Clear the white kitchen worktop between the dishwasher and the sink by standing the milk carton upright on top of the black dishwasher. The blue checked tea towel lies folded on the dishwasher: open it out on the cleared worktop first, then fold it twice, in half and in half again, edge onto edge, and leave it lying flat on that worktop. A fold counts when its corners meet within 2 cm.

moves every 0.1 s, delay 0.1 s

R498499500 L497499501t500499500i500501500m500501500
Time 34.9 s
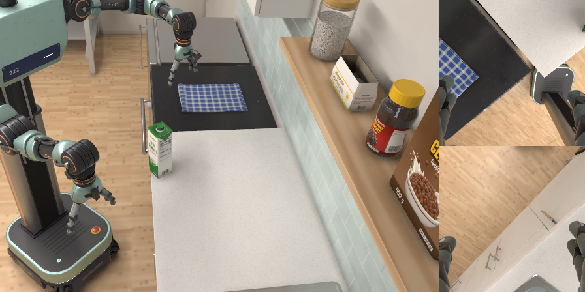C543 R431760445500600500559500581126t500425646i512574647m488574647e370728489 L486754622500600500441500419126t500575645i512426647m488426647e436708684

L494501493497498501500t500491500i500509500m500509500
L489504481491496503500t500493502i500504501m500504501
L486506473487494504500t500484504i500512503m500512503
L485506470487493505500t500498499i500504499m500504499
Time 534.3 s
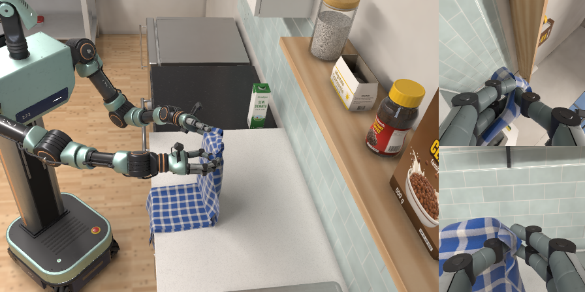C543 R519744491599500515515500401000t500492646i512506648m488505647e387758509 L514750534561466428433430476000t500508646i512497648m488496646e423808619

hold
hold
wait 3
L500498500
L502498500
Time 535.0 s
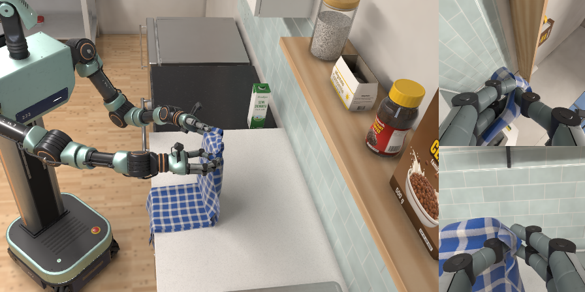C543 R519744491599500515515500401000t500492646i512506648m488505647e387758509 L514750534561466428433430476000t500508646i512497648m488496646e423808619

R497497501 L506498501
L509497502
L510498502
R497499501 L510499501
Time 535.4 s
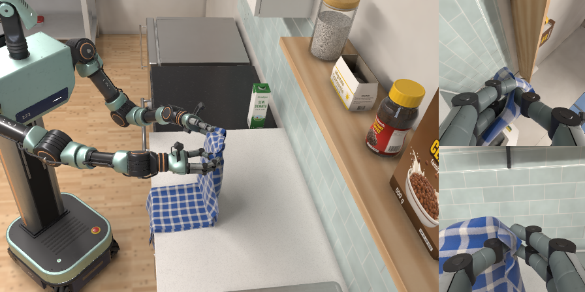C543 R519743491599500515515500401000t500493646i512506648m488505647e387758509 L517750534561466428433430476000t500508646i512497648m488496646e425806619

R497501501 L509500501
R497503501 L508502501
R497504501 L507504500
R497504501 L506504500500499500500
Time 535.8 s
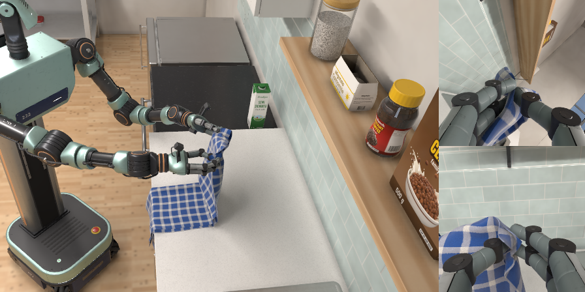C543 R519744491599500515515500401000t500493646i512506648m488505647e387758509 L522751535561466428433430476000t500508646i512497648m488496646e428804619

R497505501 L505504500
R497504500 L503504499
R497503500 L502502499
L501501500
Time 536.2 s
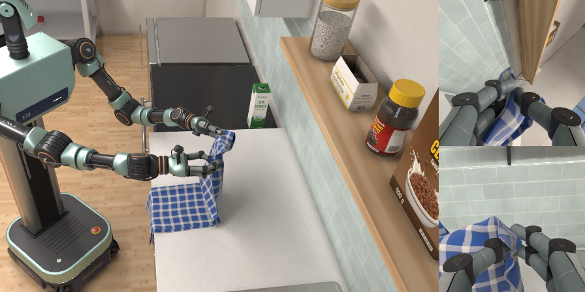C543 R519747491599500515515500401000t500493646i512506648m488505647e387759509 L525753534562466429433430475000t500508646i512497648m488496646e429804618

hold
L498499500
hold
hold
hold
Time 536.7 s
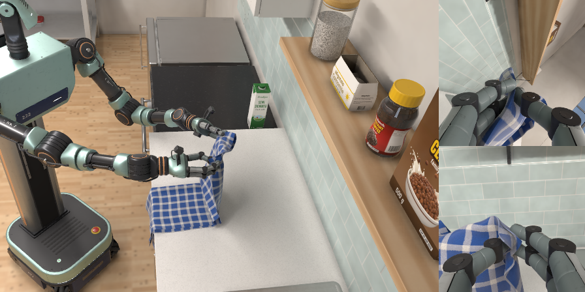C543 R519748491599500515515500401000t500493646i512506648m488505647e387760509 L526754534562466429433430475000t500508646i512497648m488496646e429803618

R497499501
hold
L498498499
hold
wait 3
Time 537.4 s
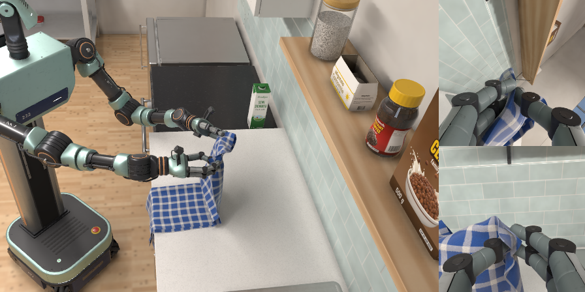C543 R519748491599500515515500401000t500493646i512506648m488505647e387760509 L526754534562466429433430475000t500508646i512497648m488496646e429803618

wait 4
R496496500 L497496500501500499500
R496494500 L496494500502499497500
R496491500 L493490500504498495500
R496488500 L492488500505498494500
R495487500 L491487500505497494500
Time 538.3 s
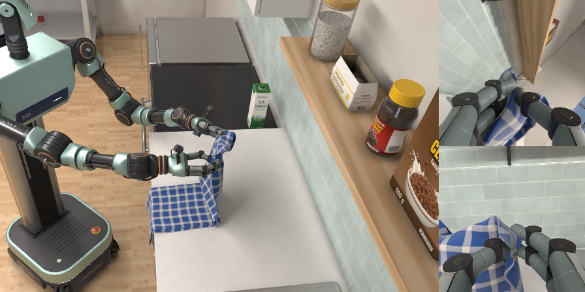C543 R519746491599500515515500401000t500493646i512506648m488505647e387760509 L525752534561466429430434472000t500508646i512497648m488496646e429803618

R495487499 L490486500506497494500
R494491499500498502500 L490491500505497495500
R492495499499497505500 L489496500503498496500
R490501498498497508500 L488501498
